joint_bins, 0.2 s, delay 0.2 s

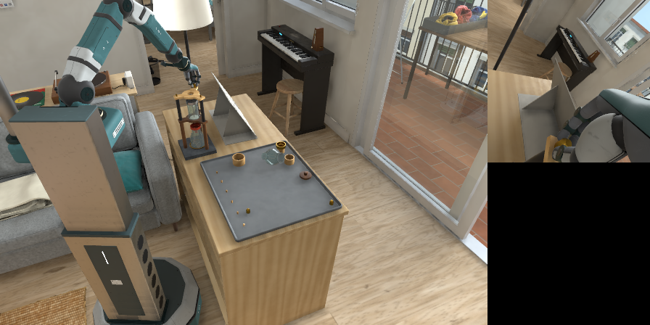R joints 27 45 99 -3 0, 629 -273 349, 4 -3 -100, 89 -45 5, 7, tips 16 37 124, 21 58 125, 4 59 124. Torso joints 914. Base. Camera -968 -638 1094, 79 6 -62, 5 -100 -4

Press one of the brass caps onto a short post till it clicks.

128 127 128 129 128 0 128 128 128 128 128 128 128 128 128 128 128 128 128
